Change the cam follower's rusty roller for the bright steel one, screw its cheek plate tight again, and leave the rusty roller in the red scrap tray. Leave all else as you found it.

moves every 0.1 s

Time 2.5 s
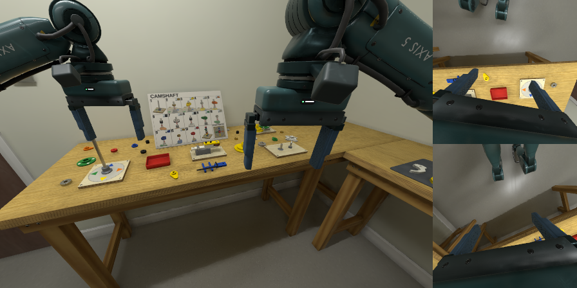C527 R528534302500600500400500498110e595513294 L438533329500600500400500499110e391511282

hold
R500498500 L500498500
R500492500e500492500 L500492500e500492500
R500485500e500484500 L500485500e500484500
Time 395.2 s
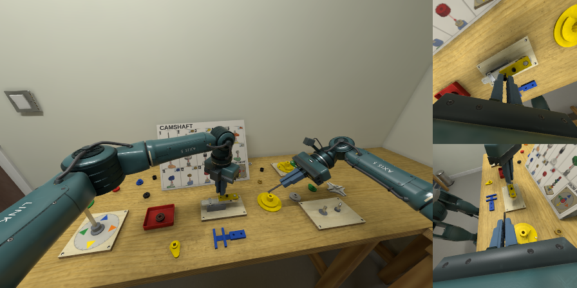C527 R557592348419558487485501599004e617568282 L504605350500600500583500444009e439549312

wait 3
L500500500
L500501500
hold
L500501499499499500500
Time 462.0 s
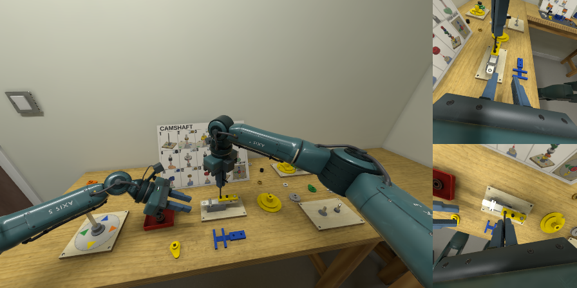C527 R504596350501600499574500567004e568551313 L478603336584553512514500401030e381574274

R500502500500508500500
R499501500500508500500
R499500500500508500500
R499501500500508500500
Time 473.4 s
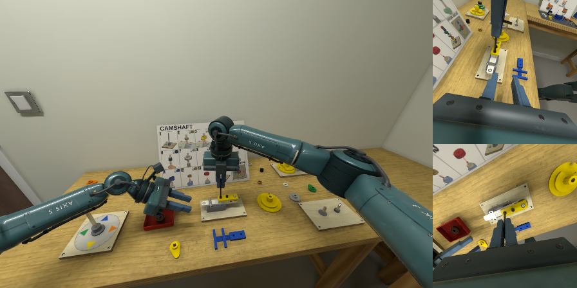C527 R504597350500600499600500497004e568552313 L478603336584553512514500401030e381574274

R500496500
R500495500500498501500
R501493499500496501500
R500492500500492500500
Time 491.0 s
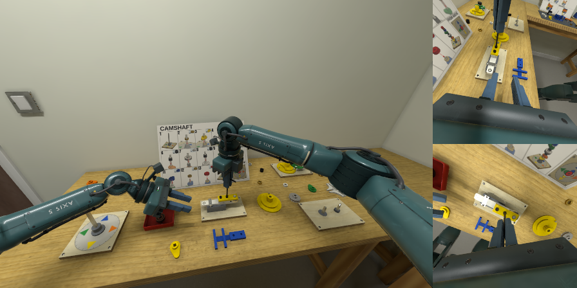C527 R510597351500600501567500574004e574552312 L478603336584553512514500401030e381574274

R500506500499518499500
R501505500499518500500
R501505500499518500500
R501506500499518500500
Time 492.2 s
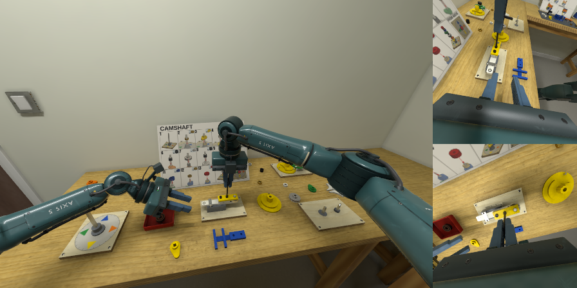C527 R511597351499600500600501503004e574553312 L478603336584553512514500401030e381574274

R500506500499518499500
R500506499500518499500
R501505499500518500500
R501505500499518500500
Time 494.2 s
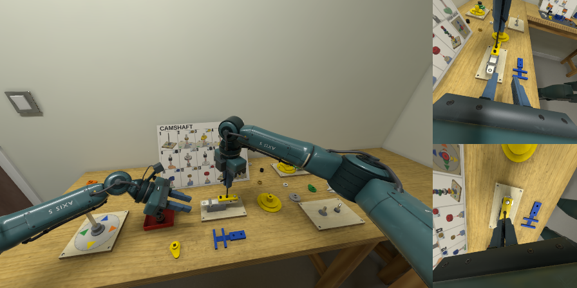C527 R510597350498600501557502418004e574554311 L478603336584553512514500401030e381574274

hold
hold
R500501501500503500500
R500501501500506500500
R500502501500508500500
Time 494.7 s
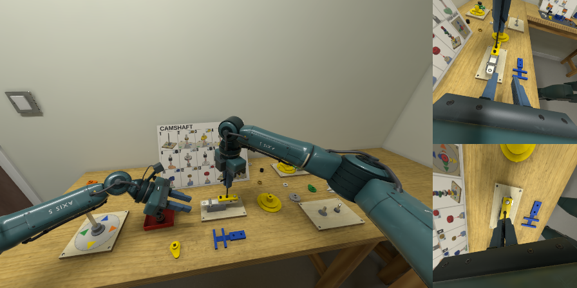C527 R510597350498600500554501416004e574555312 L478603336584553512514500401030e381574274

R500502500500508500500
R501502500500508500500
R501501500500508500500
R501501500500508500500
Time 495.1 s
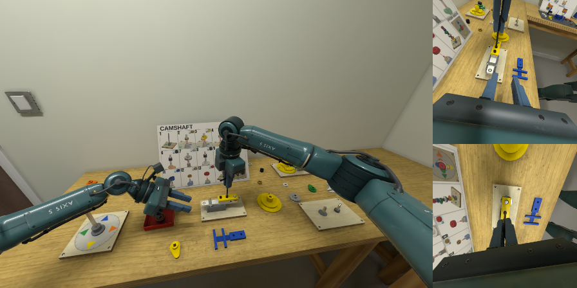C527 R510597350498600501545502411004e574555311 L478603336584553512514500401030e381574274

R501501500500508500500
R501501501499509500500
R501501500499509500500
R501501500500508500500
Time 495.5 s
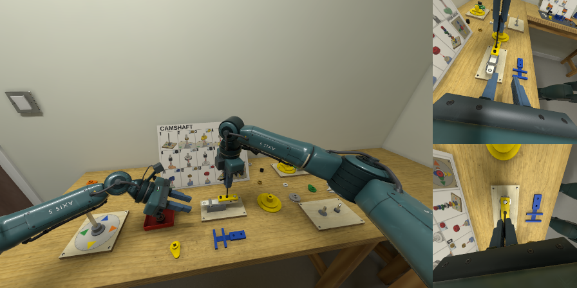C527 R510597350498600501535502406005e574555312 L478603336584553512514500401030e381574274

R501501500499508500500
hold
hold
hold
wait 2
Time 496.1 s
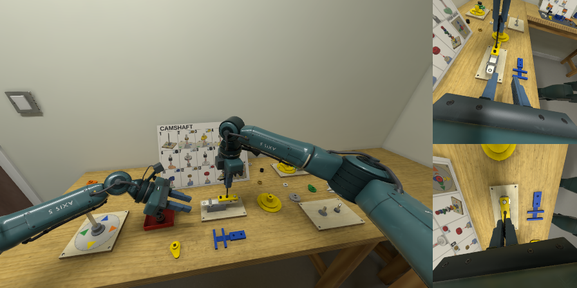C527 R510597350498600501529502404005e574555311 L478603336584553512514500401030e381574274

R500501500499504499500
R500501500499507499500
R501501500499509500500
R501501500499508500500
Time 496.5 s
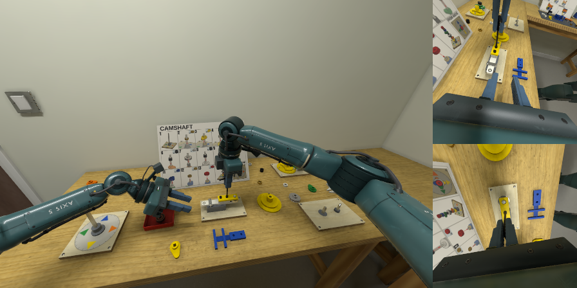C527 R510597350498600501522502403006e574555311 L478603336584553512514500401030e381574274

R501501500499505500500
hold
hold
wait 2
R500501500499505499500
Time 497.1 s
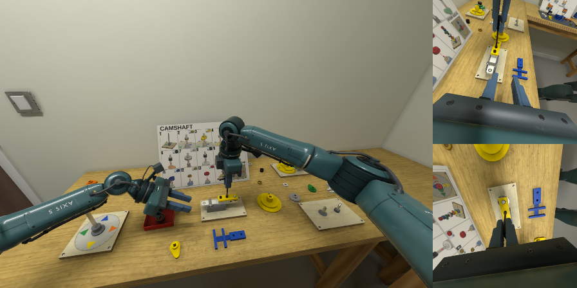C527 R510597350497600502519502402006e574555311 L478603336584553512514500401030e381574274

R500501500499507499500
hold
R501501499499503500500
hold
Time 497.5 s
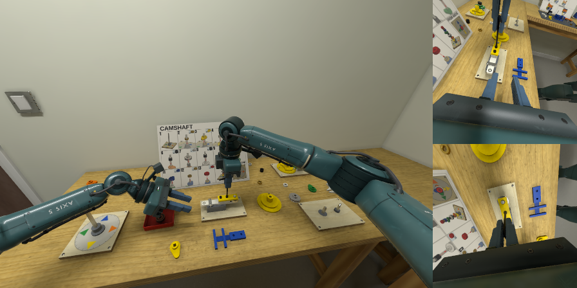C527 R510597350498600502514502401006e574555311 L478603336584553512514500401030e381574274

hold
hold
R500501500498504499500
R500502500498506500500
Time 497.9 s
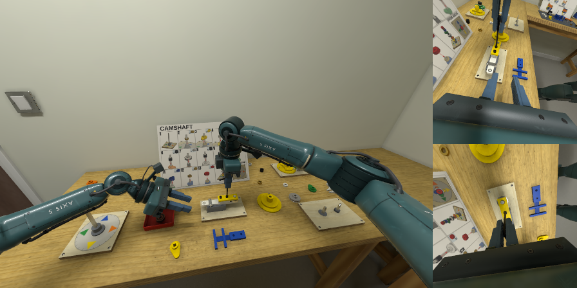C527 R510597350498600502511502401007e574555311 L478603336584553512514500401030e381574274

R500502500499505500500
hold
hold
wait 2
R500501500499494499500
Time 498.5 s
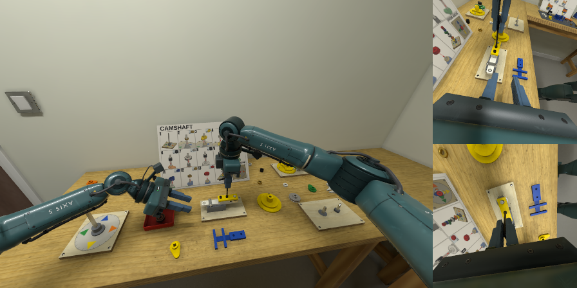C527 R510597350498600502509502400007e574555311 L478603336584553512514500401030e381574274

R500501500499485499500
R500501500499482500500
R500501500499483500500
R500501500500489500500
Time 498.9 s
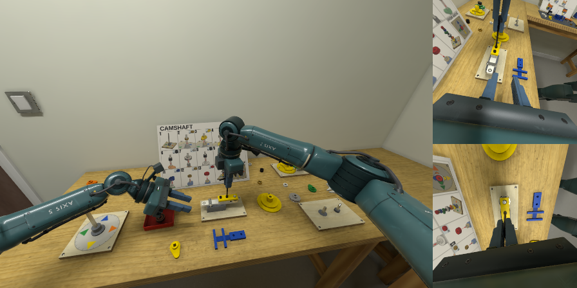C527 R510597350498600500534501406005e574555311 L478603336584553512514500401030e381574274

hold
hold
hold
hold
R500501500500497500500
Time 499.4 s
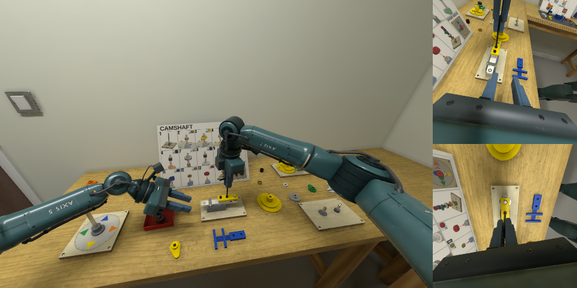C527 R510597350498600501537501407004e574555311 L478603336584553512514500401030e381574274

R500501501500495500500
hold
hold
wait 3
R500498501
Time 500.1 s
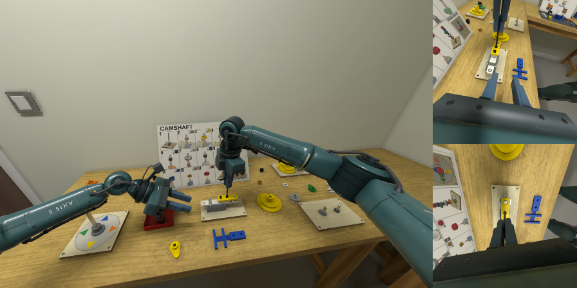C527 R510597350498600500540501409004e574555311 L478603336584553512514500401030e381574274

R500494501
R500491501
R501489501501499500500
R501491501
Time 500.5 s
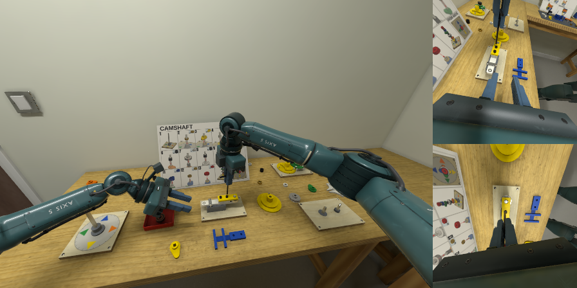C527 R511594351498600501541502409004e574553312 L478603336584553512514500401030e381574274

R500499500
hold
hold
R499499499500497500500 L500500500500500500496
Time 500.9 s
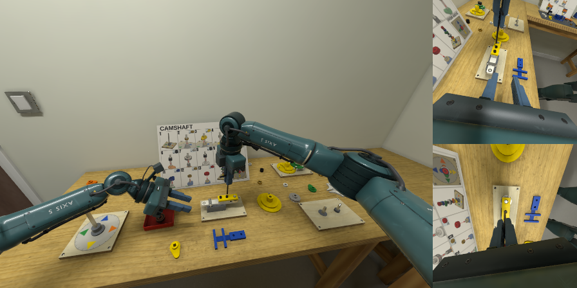C527 R511594351498600501542502409004e574553312 L478603336584553512514500401030e381574274

R499498499500493500500
R499497499500491500500
R500497499500490500500
R501497499500490501500
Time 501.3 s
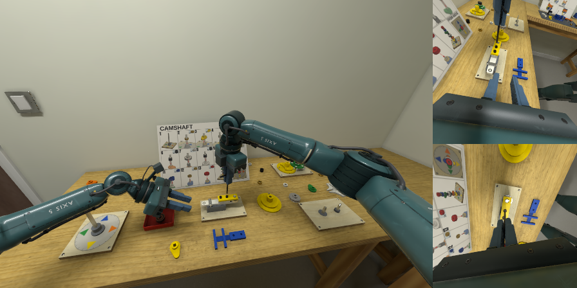C527 R510593350498600500554502416004e574552312 L478603336584553512514500401026e381574274

R501497499500490501500
R501496499500490501500
R500496499500489500500
R501496499500488500500
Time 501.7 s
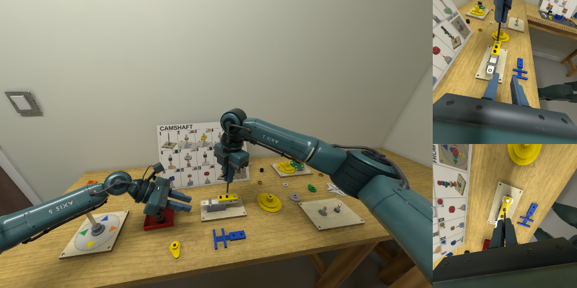C527 R511591350497600500567502426004e575552311 L478603336584553512514500401026e381574274

R501497499500488501500
R501497499501488501500
R501498498501488501500
R501498499500487501500
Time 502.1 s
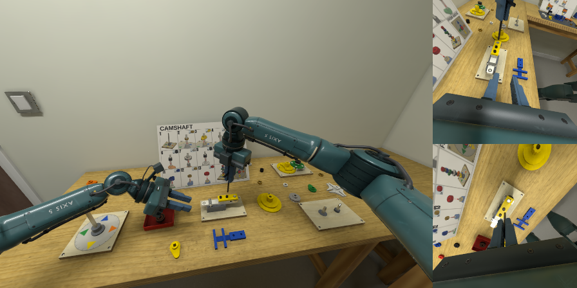C527 R511590349495600500580504440004e576551311 L478603336584553512514500401026e381574274

R501498499500487501500
R501498499501487501500
R501499499502487502500
R501499499502486502500
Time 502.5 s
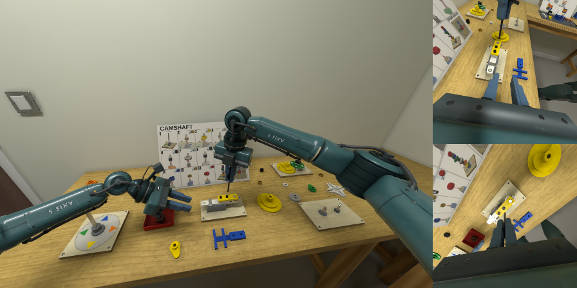C527 R512589349493600500590507458004e577551311 L478603336584553512514500401026e381574274

R502499499502486503500
R501499499502486503500
R501499499502486503500
R502499499502485503500
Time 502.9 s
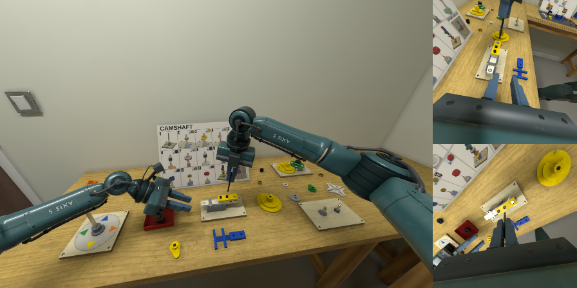C527 R513589349488599502597512479004e580552310 L478603336584553512514500401026e381574274

R502499499502485503500
R502499499502485503500
R502499499502485503500
R502499498502484503500
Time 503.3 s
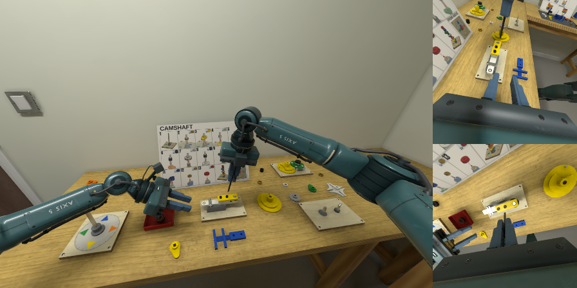C527 R513588348483599501599517503004e583553309 L478603336584553512514500401026e381574274

R501499498502484502500
R503499498503484503500
R503499498503484503500
R503499498502484503500
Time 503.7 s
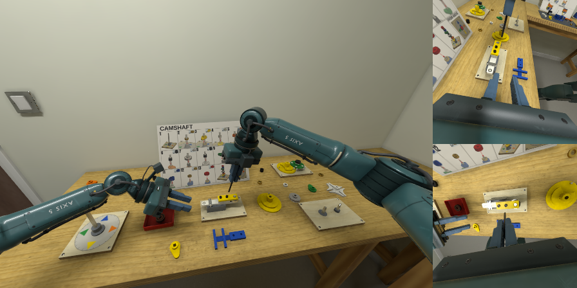C527 R514588347479598501594520528004e586554308 L478603336584553512514500401026e381574274

R502499498502484503500
R502500498502484503500
R503500498503483503500
R504500498503483504500
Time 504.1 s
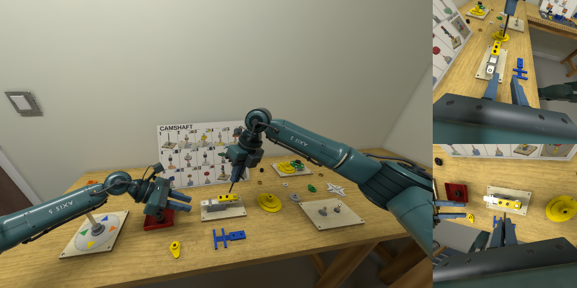C527 R516588347474597498582523552004e588555307 L478603336584553512514500401026e381574274

R504499498502483504500
R502499497503484503500
R502500497504484503500
R502500498505483503500
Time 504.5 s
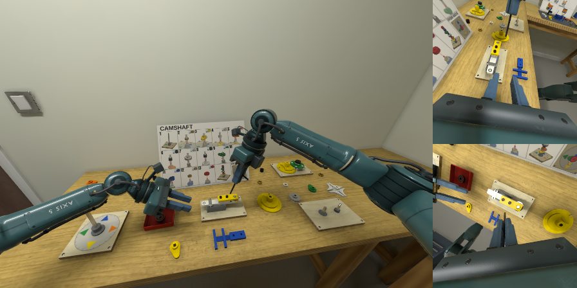C527 R517588346470595496565523572004e591557305 L478603336584553512514500401026e381574274

R503500498506484504500
R502500497507484504500
R502501497507484504500
R503501498506484504500
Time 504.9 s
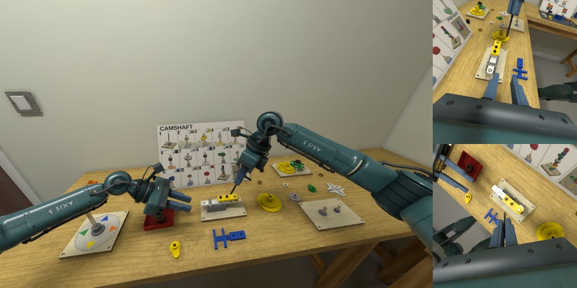C527 R518588345465594498543518588004e594559303 L478603336584553512514500401026e381574274

R504500497506484504500
R504500497507484504500
R503500497507484504500
R503501497506485504500
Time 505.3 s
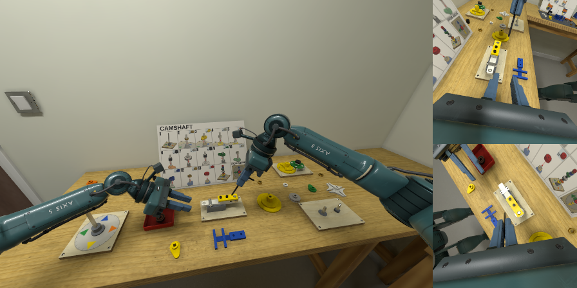C527 R519588343460591498519510598004e598561301 L478603336584553512514500401026e381574274

R504501497506485504500
R504501496507484504500
R504501496507484504500
R504501497506484504500
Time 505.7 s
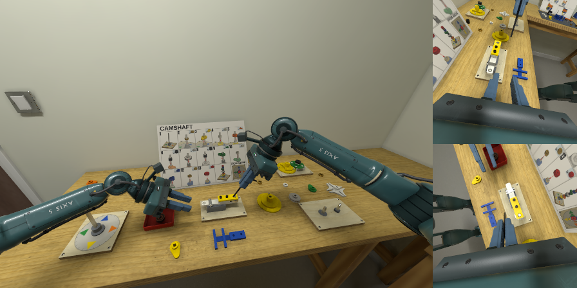C527 R521588342455589497494500600004e601563298 L478603336584553512514500401026e381574274

R503501497506485504500
R503501497506485504500
R503501497506485504500
R503502498506485504500
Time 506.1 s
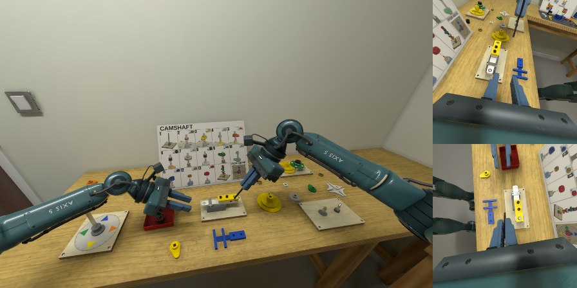C527 R522589341450586494472490595004e603565297 L478603336584553512514500401026e381574274

R503502497507485504500
R503501496507486504500
R503501497507486504500
R503501498508487504500
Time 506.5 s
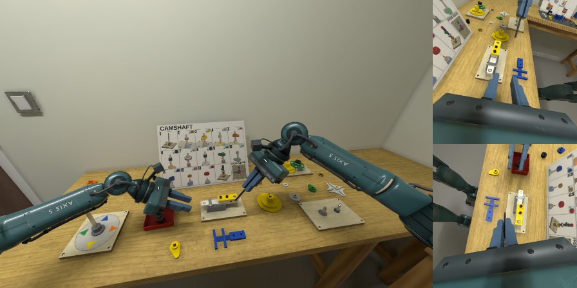C527 R523589339446584492453478585004e605567295 L478603336584553512514500401026e381574274

R502501498509488504500
R502500498509488503500
R502500498509488503500
R501502497509488504500
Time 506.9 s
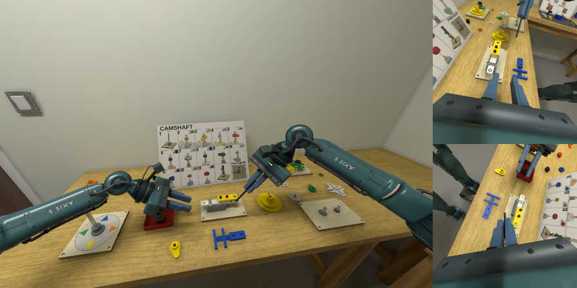C527 R524589338443582494440463571004e607569292 L478603336584553512514500401026e381574274

R501502497509488504500 L501500500
R502501498508489504500 L505497499500500501500
R502501498508489504500 L510495498500500502500
R502502498508489504500 L514493498500500503500
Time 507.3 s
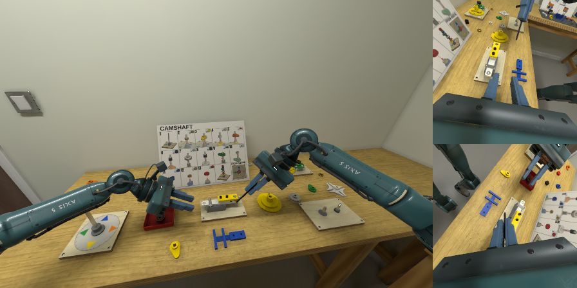C527 R525590337439579494431451554004e609571290 L481602336583554512514500401026e382573276

R501502497508489503500 L517492498500500504500
R501501497508490503500 L518491498499500504500
R502501498508490503500 L519491497499500504500
R502502497508490503500 L520493496500500504500
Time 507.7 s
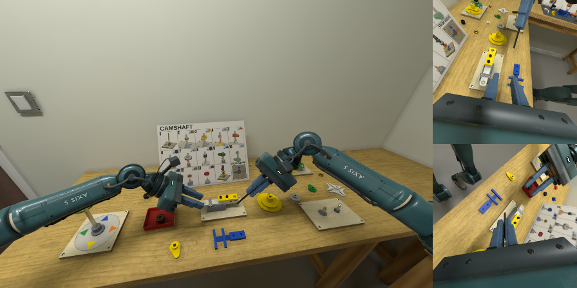C527 R525591336436577494427442535004e610573288 L490598334580559512514500401026e385571282

R501502498507490503500 L520495496499500504500
R500501498507491503500 L519496497499500504500
R500502498507491503500 L520497498500500504500
R501502498507491503500 L522498498500500504500
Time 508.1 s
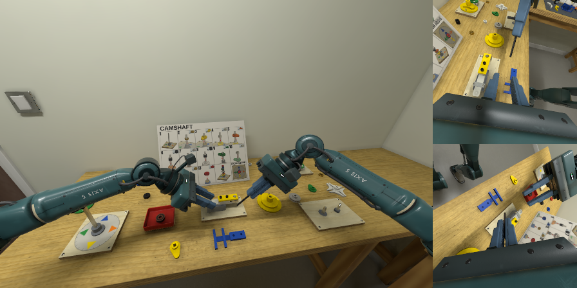C527 R525591335434575493426436518004e611574286 L499596333576564511514500401026e391569289

R502501499506491503500 L523498498499500503500
R502501499506492503500 L522499498499500503500
R501502499506492503500 L522499498500500503500
R501502499506492502500 L521499497500500503500
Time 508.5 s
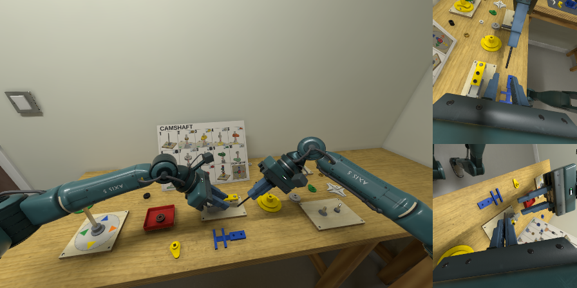C527 R526592334431572491427431502004e611576285 L509596332573568510514500401026e399568296

R501502499505493502500 L519499498500500503500
R501501499505493502500 L516500499500500502500
R501501498505494502500 L514499499500500501500
L508499500500500501500
